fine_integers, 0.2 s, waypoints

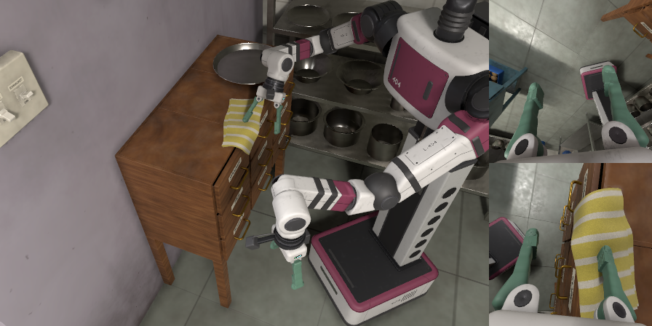R 403 -289 908, 47 32 -82, 64 -77 6, 100. L 562 212 935, 0 0 -100, 0 -100 0, 100. Camera 813 621 1818, -24 -63 -74, -92 38 -3
40278,-28888,90775,-26854,-10043,-8693,10000,56163,21196,93549,-31413,-2,-3,10000

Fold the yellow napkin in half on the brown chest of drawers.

40255,-28872,90602,-26653,-9974,-8556,9985,56195,21203,93569,-31412,-2,2,10000
